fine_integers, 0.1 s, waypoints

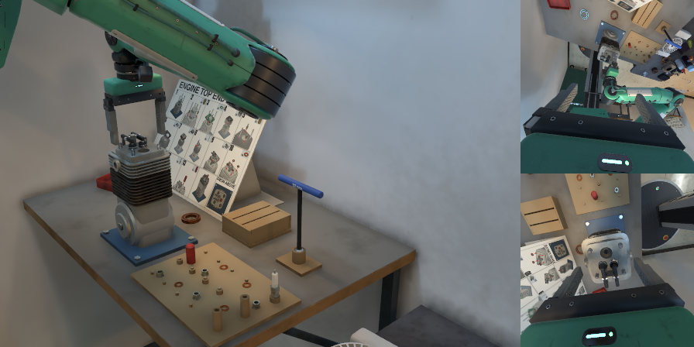R 396 -99 248, 0 0 -100, -97 25 0, 98. L 604 -60 558, -55 -7 -83, -1 -100 9, 110. Base. Camera -347 -987 610, 74 56 -38, 60 -80 -1
39624,-9907,24836,-19291,24777,5,9788,60358,-6038,55835,29295,-554,-8807,11000,0,0,0

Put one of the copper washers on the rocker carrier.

39605,-13934,25107,-19405,24763,3,9788,60353,-6044,55843,29409,-516,-8859,11000,89,-25,1
